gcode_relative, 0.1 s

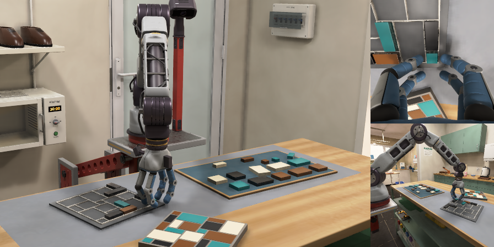R 821 -326 26, 0 0 -100, -19 98 0, 31, tips 18 -24 147, 18 23 147, -18 22 147, -18 -22 146. Camera 1945 -1087 570, -77 59 -23, 60 80 2

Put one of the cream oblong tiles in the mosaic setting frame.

G91 G1 X0.0 Y0.0 Z2.0 A0.0 B0.0 C0.0 S31.8
M100 (thumb) -0.1 -1.7 0.1
M100 (index) 0.0 1.6 0.0
M100 (middle) 0.0 2.3 0.4
M100 (ring) 0.0 -1.6 -0.1
